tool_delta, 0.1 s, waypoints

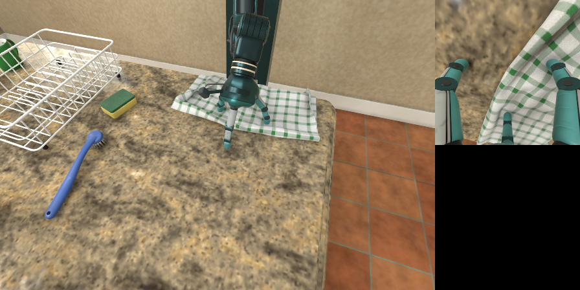R 42 482 454, -1 100 -2, 39 2 92, 148, tips 0 -84 152, 72 42 153, -73 42 153. Camera 498, -3 79 61, 100 4 0

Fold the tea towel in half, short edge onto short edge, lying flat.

R499457503501500493488t500499500i498499502m504498502
